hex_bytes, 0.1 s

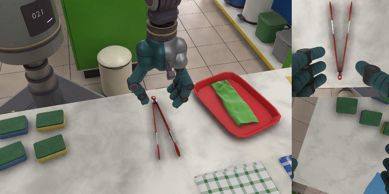R -494 521 302, 0 100 0, 79 0 62, 202, tips 0 -119 232, 37 116 235, 0 116 235, -37 116 235. L 46 665 638, 1 100 -6, -98 0 -19, 70, tips 0 51 231, 37 -47 234, 0 -47 234, -37 -48 234. Camera 797, 0 72 69, 100 0 0

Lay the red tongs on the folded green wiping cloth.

8008008008008008000008008008008008008008008008008008008008048058B9800800800AD08007E57F9800800800800800800800800800
